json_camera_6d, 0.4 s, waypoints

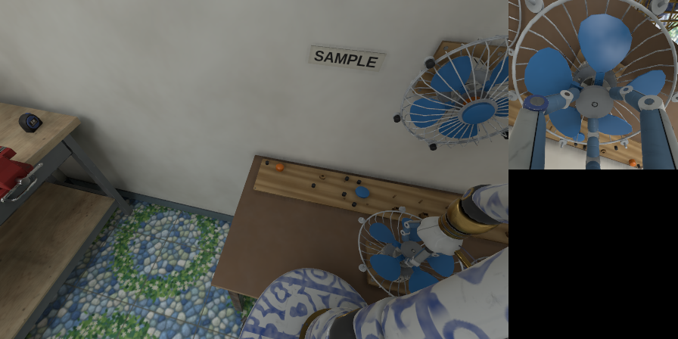R 438 221 634, 0 62 78, -97 -20 15, 52, tips 0 -31 146, 30 18 146, -31 17 146. Base. Camera 1547, 0 -63 -78
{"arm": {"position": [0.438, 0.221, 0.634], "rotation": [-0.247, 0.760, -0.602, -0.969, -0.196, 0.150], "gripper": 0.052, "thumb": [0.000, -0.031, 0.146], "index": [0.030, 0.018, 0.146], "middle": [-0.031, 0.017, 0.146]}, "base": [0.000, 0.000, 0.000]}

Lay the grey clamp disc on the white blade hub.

{"arm": {"position": [0.438, 0.226, 0.640], "rotation": [-0.248, 0.760, -0.600, -0.969, -0.196, 0.151], "gripper": 0.037, "thumb": [0.000, -0.023, 0.144], "index": [0.020, 0.012, 0.143], "middle": [-0.019, 0.011, 0.143]}, "base": [0.000, 0.000, 0.000]}
